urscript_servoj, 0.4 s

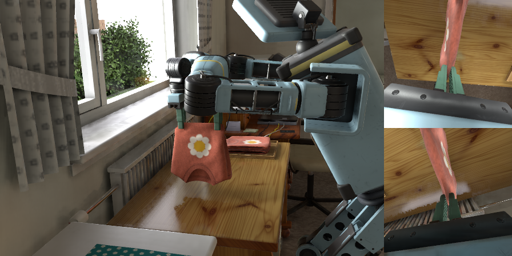R joints 124 1 -87 66 95 -96 -108, 548 36 249, -1 0 -100, 11 99 -1, 7. L joints 122 23 -82 113 96 -97 84, 411 48 251, 2 -1 -100, -13 -99 0, 7. Torso joints 397. Base. Camera 123 1335 586, 28 -93 -25, -96 -27 -5
servoj([2.1592, 0.0197, -1.5181, 1.1552, 1.6586, -1.6740, -1.8837]) # right
rq_move(240) # right
servoj([2.1214, 0.3978, -1.4286, 1.9742, 1.6792, -1.6953, 1.4588]) # left
rq_move(238) # left
set_torso([0.397])
set_base([0.000, 0.000, 0.0000])

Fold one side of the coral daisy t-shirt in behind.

servoj([2.1525, -0.0117, -1.5140, 1.1379, 1.6516, -1.6773, -1.9752]) # right
rq_move(244) # right
servoj([2.1193, 0.3926, -1.4347, 1.9907, 1.6752, -1.6898, 1.5795]) # left
rq_move(241) # left
